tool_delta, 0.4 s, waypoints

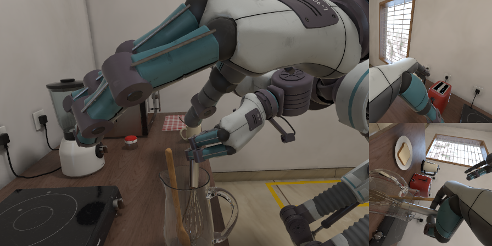R 1 198 441, -86 40 30, -34 -4 -94, 7, tips 25 37 134, 27 74 136, 9 56 79. L -29 56 211, -72 64 27, 56 29 78, 119, tips 21 14 152, 30 -130 154, 6 -130 154. Camera 467, -1 31 95, 100 4 0

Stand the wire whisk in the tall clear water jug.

R508491490498494503493t501506498i500494497m500500500 L500500500t500500500i500500500m500500500
